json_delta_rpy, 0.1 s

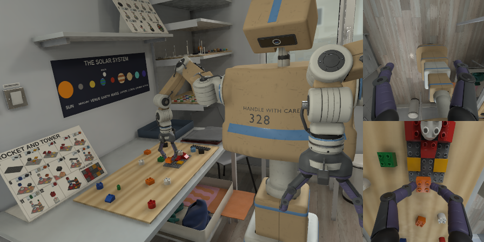R -83 -569 60, -1 -1 -100, -1 100 -1, 26, tips 0 -22 146, 0 21 146. L 390 121 234, 0 0 -100, 0 -100 0, 126, tips 0 75 146, 0 -74 147. Base. Camera 911 104 591, -83 -48 -27, -47 87 -10

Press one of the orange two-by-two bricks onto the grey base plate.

{"right": {"position": {"x": -1.5, "y": 2.3, "z": -1.0}, "grip": 0.09}}
